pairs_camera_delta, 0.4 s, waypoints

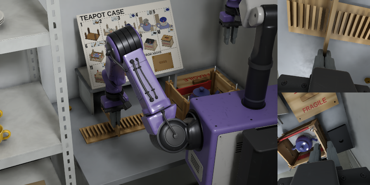R 377 -216 1877, 0 84 54, 98 -11 17, 18. L -91 117 1748, 0 84 55, 92 -21 33, 6. Base. Camera 1133, 1 -84 -54

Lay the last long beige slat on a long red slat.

R: position x=+0 y=+0 z=-1 rotation rx=+0.1 ry=+0.0 rz=+0.0 | L: position x=+49 y=-60 z=-59 rotation rx=-0.5 ry=+10.6 rz=+6.8 grip=-6 | base forward=+0 left=+0 turn_left=+0.0
